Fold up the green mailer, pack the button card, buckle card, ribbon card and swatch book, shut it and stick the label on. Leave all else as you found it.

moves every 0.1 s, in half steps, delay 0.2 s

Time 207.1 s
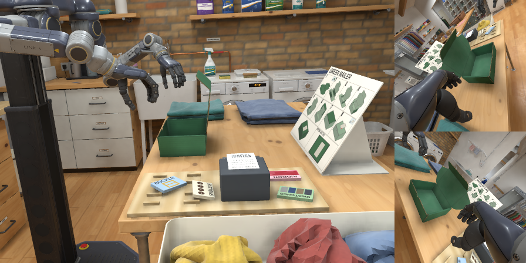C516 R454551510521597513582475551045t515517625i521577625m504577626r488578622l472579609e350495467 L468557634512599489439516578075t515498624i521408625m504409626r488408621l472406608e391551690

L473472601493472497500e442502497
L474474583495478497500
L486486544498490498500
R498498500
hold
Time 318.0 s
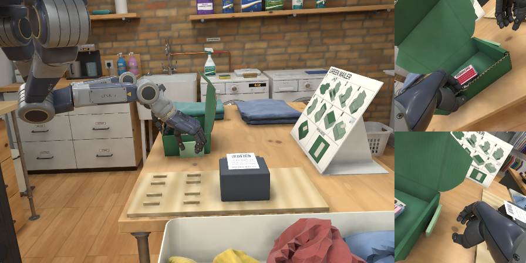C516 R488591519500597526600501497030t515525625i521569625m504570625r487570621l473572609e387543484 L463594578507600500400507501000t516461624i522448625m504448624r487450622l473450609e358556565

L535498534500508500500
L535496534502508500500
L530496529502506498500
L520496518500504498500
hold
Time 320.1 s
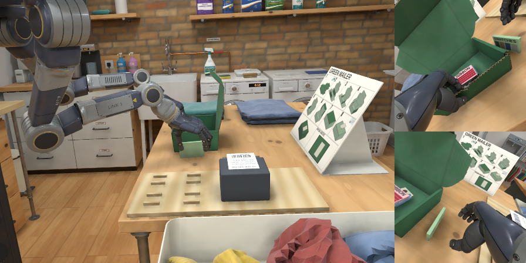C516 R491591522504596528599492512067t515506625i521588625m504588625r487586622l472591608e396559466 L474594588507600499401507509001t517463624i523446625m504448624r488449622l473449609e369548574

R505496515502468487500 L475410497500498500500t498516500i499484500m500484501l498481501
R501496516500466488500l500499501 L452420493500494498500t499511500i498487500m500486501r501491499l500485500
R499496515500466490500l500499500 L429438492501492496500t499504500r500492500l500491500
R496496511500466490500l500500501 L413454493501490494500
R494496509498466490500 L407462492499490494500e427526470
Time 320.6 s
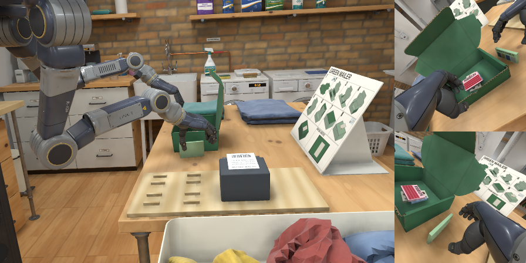C516 R494591528507595530588480543075t515502624i521591625m504592625r487592622l472594608e408566452 L468575588508600500401508507033t515479624i522430625m504430625r488433621l472429609e364545578

R493498507498466490500 L407464492499490496500r500499500
R493500505496466493500 L407466494499490496500
R491498504495466493500l500501500 L407466494499490494500
R490498500495466493500 L409466492499490494500
R489498498495466495500 L407466492499490496500
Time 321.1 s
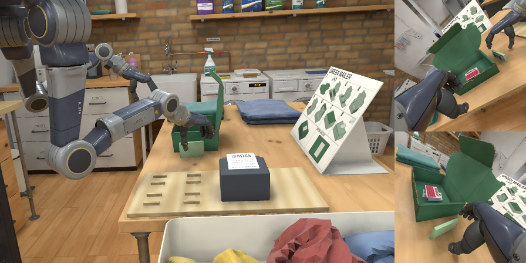C516 R493590531505595530567474569075t515502624i521591625m504592625r487592622l472593607e424568440 L443564586515599502401515497036t515479624i522428625m504428625r488427622l472425610e345553567

R491496494493468495500 L407466494499490496500e460514445
R490494492493468495500 L415468494499490496500e468510449
R490494492491468496500 L446480496500494498500e482506471
R494494489491470496500
R495492487491472498500 L500500498
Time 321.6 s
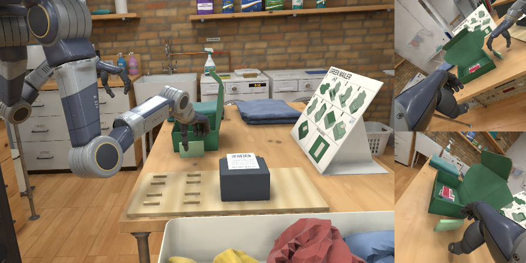C516 R490589530502597525540477589075t515502624i521591625m504592625r487592622l472594607e441565430 L419554585520598504403521487036t515479624i522428625m504428625r488427622l472425610e333559550

R497490486489472498500
R499488484487472498500
R498486482489474498500
R498482482489476498500
R502478481487478496500
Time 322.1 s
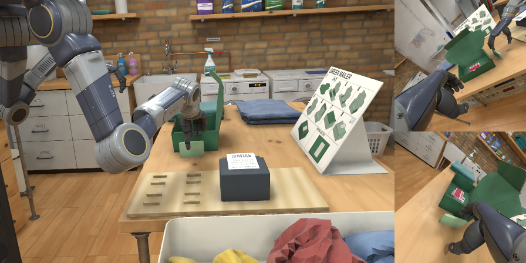C516 R489587527500599514513486598075t515502624i521591625m504592625r487592622l472594607e457559425 L417554585520598504403521486036t515479624i522428625m504428625r488427622l472425610e332559549

R505476483487478496500
R504478489489480498500
R501492516494488499500
R494510542
R493532538e514498528
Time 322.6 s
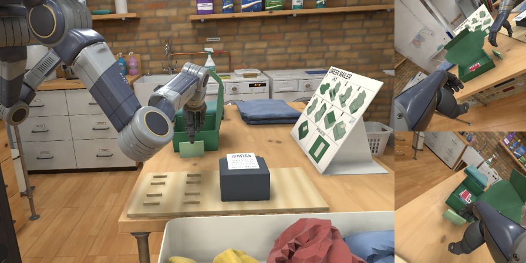C516 R490582522500600503491497600075t515502624i521591625m504592625r487592622l472594607e470551425 L417554585520598504403521486036t515479624i522428625m504428625r488427622l472425610e332559549

R496546521
R499548506
R499540496
R500522482
R500508471
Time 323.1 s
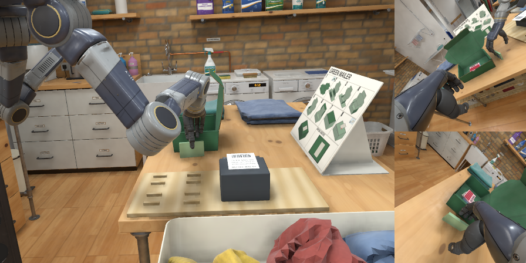C516 R489591530500600502489498599075t515502624i521591625m504592625r487592622l472594607e472551430 L417554585520598503403520486036t515479624i522428625m504428625r488427622l472425610e332559550

R502502467
R502500469
R500488482
R499474494
R499468504
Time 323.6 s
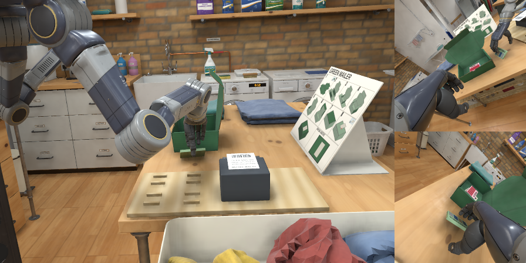C516 R490594523501600503489497599075t515502624i521591625m504592625r487592622l472594607e466554426 L417554585520598504403521486036t515479624i522428625m504428625r488427622l472425610e332559550

R500470508
R499482504
R498492500
R498498498
hold
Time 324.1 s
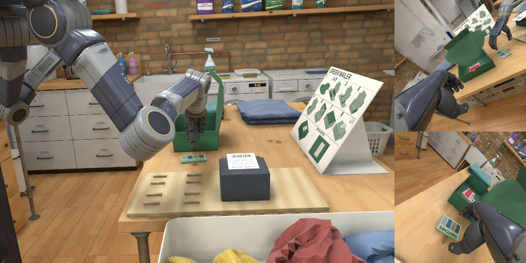C516 R490588524500600502489498599075t515502624i521591625m504592625r487592622l472594607e469552426 L417554585520598503403520486036t515479624i522428625m504428625r488427622l472425610e332559550

hold
hold
L498500500
hold
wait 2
R496518511
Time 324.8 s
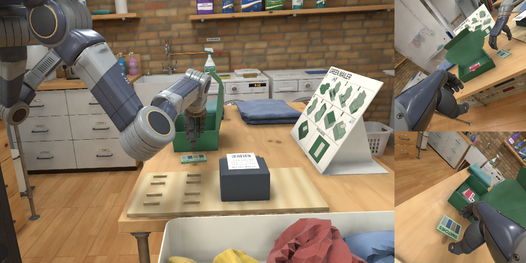C516 R490587524500600502489498599075t515502624i521591625m504592625r487592622l472594607e469552426 L417554585520598503403521486036t515479624i522428625m504428625r488427622l472425610e332559550

R496538523500498500500
R496548521e503502518
R494548513500498500500
R495540507
R498528500
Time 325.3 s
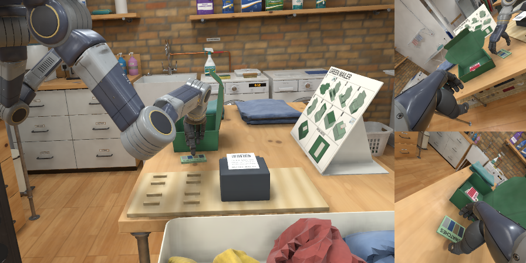C516 R489596528500600502488498599075t515502624i521591625m504592625r487592622l472594607e469553429 L417554585520598504403520486036t515479624i522428625m504428625r488427622l472425610e332559550

R500514498
hold
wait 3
R498500498
R498504498
R500506498
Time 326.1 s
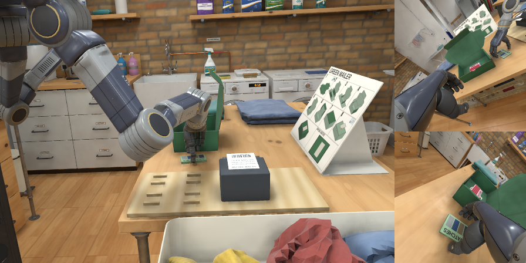C516 R489601529500600502488498599075t515502624i521591625m504592625r487592622l472594607e468554430 L417554585520598504403521486036t515479624i522428625m504428625r488427622l472425610e332559549

R500506498
R498508498
R497508496
hold
R498498498
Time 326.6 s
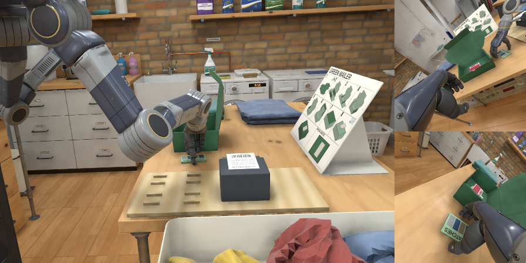C516 R489603529500600502488498599075t515502624i521591625m504592625r487592622l472594607e467554430 L417554585520598504403521486036t515479624i522428625m504428625r488427622l472425610e332559550

hold
hold
R500500498
hold
hold
